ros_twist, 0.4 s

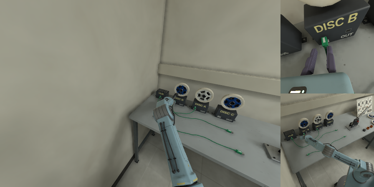R 859 -159 48, 68 -56 -47, -63 -77 0, 27. Base. Camera 31 186 625, 87 1 -50, 1 -100 0

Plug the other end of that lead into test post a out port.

twist: {linear: {x: -0.058, y: -0.009, z: 0.067}, angular: {x: 0.01, y: 0.00, z: -0.14}}
gripper: {position: 0.027}
cmd_vel: {linear: {x: 0.000, y: 0.000}, angular: {z: 0.000}}
